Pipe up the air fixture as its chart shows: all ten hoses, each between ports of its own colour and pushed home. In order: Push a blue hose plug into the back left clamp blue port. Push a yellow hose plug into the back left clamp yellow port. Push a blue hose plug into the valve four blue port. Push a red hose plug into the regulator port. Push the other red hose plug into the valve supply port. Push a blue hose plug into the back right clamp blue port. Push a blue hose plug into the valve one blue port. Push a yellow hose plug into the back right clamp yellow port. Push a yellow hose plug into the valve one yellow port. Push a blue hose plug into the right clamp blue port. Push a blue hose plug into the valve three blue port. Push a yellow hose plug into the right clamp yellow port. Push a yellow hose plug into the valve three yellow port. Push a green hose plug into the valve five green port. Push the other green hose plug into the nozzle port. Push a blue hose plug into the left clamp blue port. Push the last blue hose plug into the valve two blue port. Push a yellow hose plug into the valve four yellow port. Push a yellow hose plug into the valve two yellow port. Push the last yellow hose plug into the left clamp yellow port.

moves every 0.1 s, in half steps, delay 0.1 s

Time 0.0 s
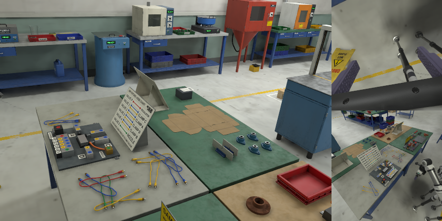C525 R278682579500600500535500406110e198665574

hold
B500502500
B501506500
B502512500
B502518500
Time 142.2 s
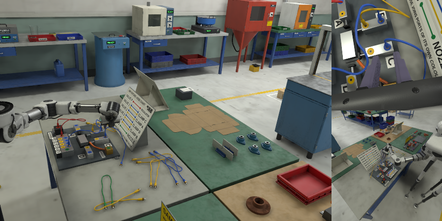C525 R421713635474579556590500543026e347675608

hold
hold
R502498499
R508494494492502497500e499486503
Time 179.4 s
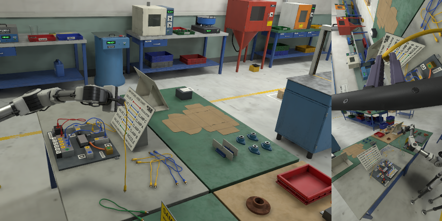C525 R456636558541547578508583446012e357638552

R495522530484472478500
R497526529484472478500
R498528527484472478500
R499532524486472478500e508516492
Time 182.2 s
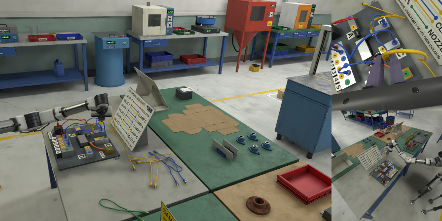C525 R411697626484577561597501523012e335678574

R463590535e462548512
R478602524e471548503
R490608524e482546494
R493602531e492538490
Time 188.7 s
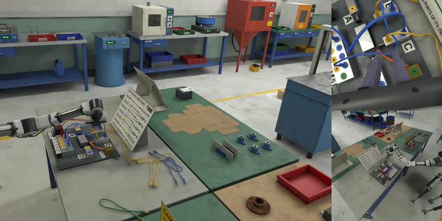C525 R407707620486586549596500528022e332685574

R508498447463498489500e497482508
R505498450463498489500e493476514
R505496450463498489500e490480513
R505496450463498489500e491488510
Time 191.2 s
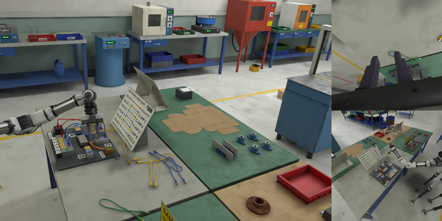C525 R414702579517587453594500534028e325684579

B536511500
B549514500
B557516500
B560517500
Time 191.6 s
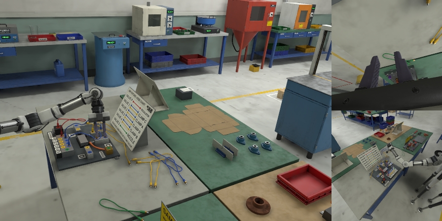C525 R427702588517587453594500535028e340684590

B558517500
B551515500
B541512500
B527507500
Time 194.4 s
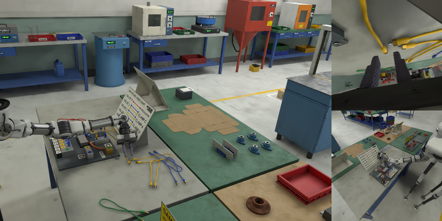C525 R458743601525567430594500534026e366698595

hold
hold
R500502494500498500495
R499506487500496500500
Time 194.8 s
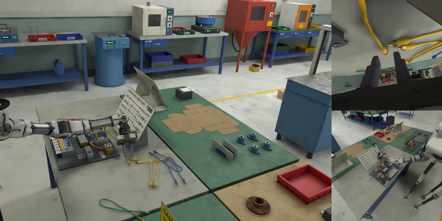C525 R458743601525567430594500534026e366699595

R499514481500494500500
R502518478
R503520477500496500500
R507520480
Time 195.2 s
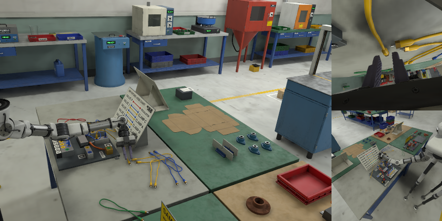C525 R458746597527567431593500537021e363703594

R504516483
R504512488
hold
hold
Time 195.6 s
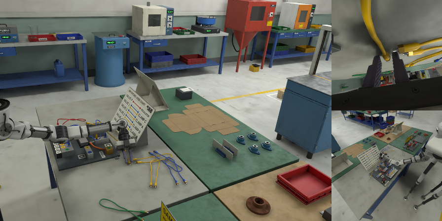C525 R459749594528567431593500538021e362705593

hold
R500500500500500500479
hold
hold
hold
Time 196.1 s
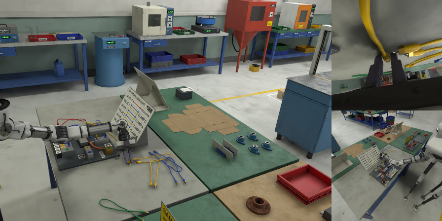C525 R459749594528567431593500538013e362705593

hold
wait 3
R500476500
R497448503
R492418508
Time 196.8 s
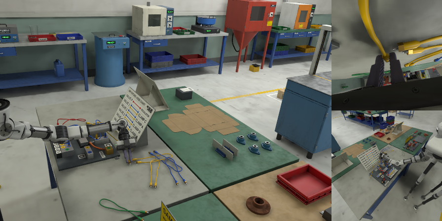C525 R459743594528567432592500538012e362705594

R486402508e482476525
R481396512503498497500e471478529
R476398514507498491500e462484529
R468404517514498481500
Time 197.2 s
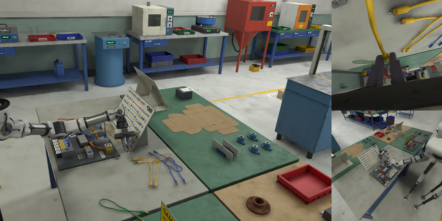C525 R454722597532568435592494539012e356701599

R460412519521500476500
R458426519524500475500
R461436521527502476500
R464446523529504475500
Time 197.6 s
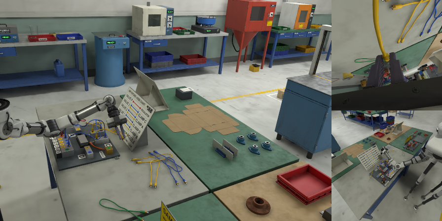C525 R446707601544573448589471536012e345702603

R467452525529504477500
R469462524529504477500e455500512
R472468522530506479500
R472474522531506481500
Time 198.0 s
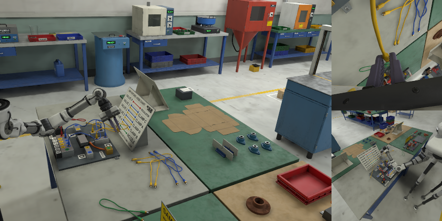C525 R440700606554575462584451524012e336703605

R474478521532508483500
R474480521532508484500
R474482521533510486500
R477482523534510488500
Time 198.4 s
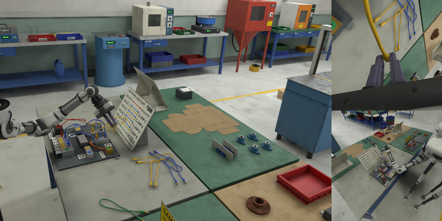C525 R435695610561576476579439506012e329703606

R479484522534510488500
R481486521535510490500
R480488519536512492500e470492506
R482490520537512495500
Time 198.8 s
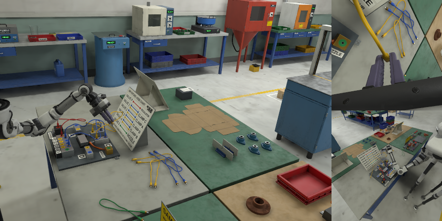C525 R431693614564576490574435484012e323703606

R486492519535514496500
R490494517534514499500
R492496516534514499500
R493496514529510501500
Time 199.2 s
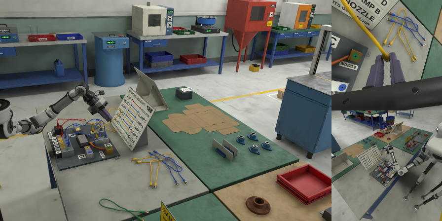C525 R429691618565576502571441462012e320701607

R496498510520508500500
hold
R499500503504502500500
hold
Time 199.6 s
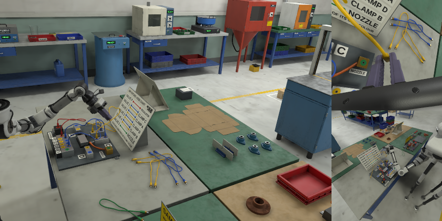C525 R428691619564577506571444456012e319700607

hold
B499500500
B492498500
B480496500
B465492500
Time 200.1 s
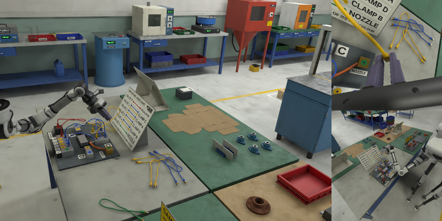C525 R426692617564577506571444456012e316700606

B453490501
R497496497 B443487501
B438487501
B436486500
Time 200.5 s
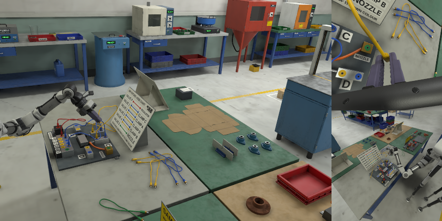C525 R407691605564577506571444456012e297700594

B439487501
B446488501
B456490501
B469493500
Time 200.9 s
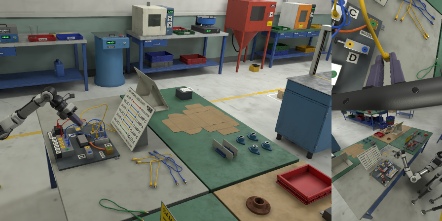C525 R389691594564576506571444456012e278700581

B484497500
hold
hold
hold
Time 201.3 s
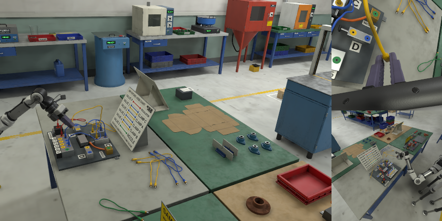C525 R384691591564577506571444457012e274700579

hold
hold
hold
R499500503
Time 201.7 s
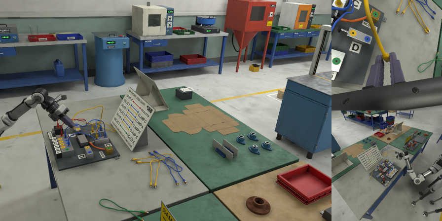C525 R384691591564577506571444457012e274700579

R484500513509502501500
R467502529518504501500
R450506547527506502500
R438510558534508503500e438506491
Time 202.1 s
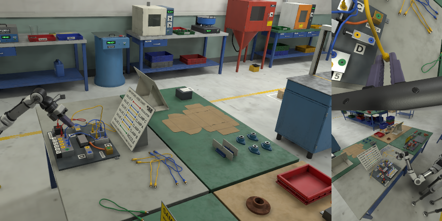C525 R378692596564576513570450449012e269701578

R429516564537508506500e429506486
R425522570537508511500e430508482
R428532571536510513500e437510479
R432542576534512514500e440512475
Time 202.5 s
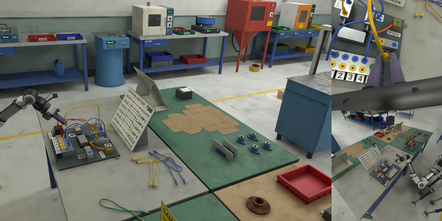C525 R365695608561575527569467436012e255703575

R438550580532514515500e446512475
R444556579528514515500e453512476
R453568574523514514500e464518476
R460580566518512512500e474524474
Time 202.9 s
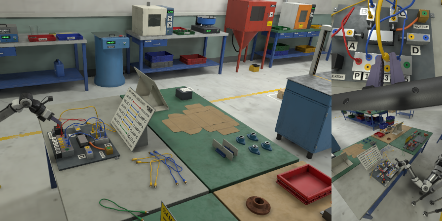C525 R353706624556574536564488424012e246705570

R470594553515510509500e481532471
R479598539509508507500e487536469
R489584520506504504500e495534472
R496558506e499526477
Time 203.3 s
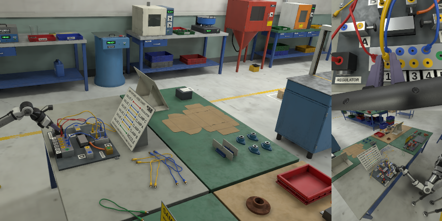C525 R347726634554574539559500419012e243712564

R499532498
hold
hold
hold
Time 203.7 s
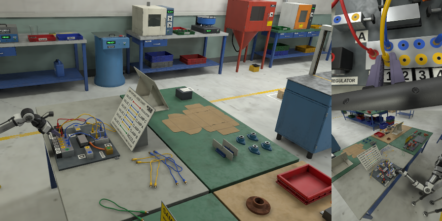C525 R347730634554574540559500419012e243714562

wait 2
R499506498
R497514499
R497516499
R498512501
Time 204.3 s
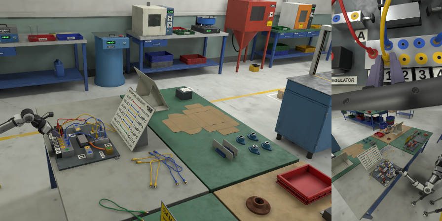C525 R346732633554574540559500419012e243715561

R500510500
R500512500
R498514501
R498514501
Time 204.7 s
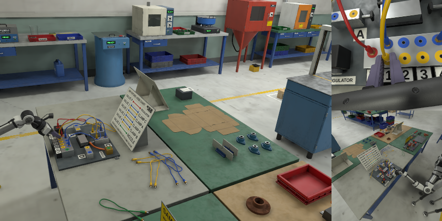C525 R346733633555573540559500419012e243716560

R499516498
R499518498
R499522498
R497524499
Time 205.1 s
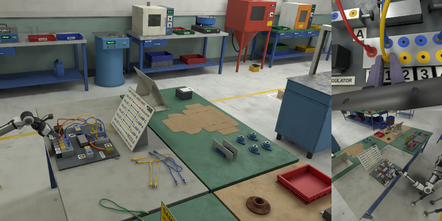C525 R346734633555573541559500419012e243717559

R497520499
R497520499
hold
hold
R497514499
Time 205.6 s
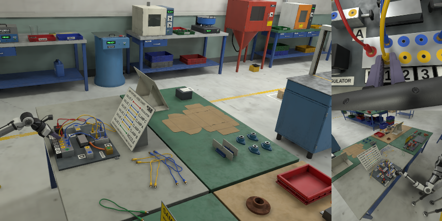C525 R346735633556572541559500419012e243718559

R498508501
R498502501
R498498501
hold
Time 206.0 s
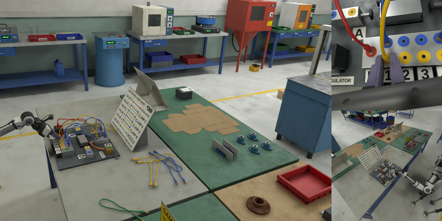C525 R347735633554574540559500419012e244717560

hold
hold
R497496499
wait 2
R497498499
R497502499500500500514
R497502499500500500510
hold
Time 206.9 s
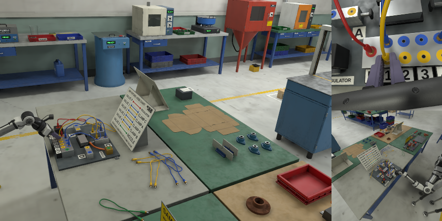C525 R346735633555574540559500419015e244717560

hold
hold
hold
R499498498
R491486493e487492501
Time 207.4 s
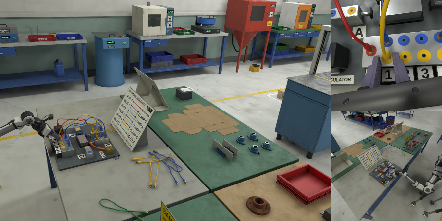C525 R346735633554574540559500419022e243717559

R479472487
R471456482
R469442478
R471434477
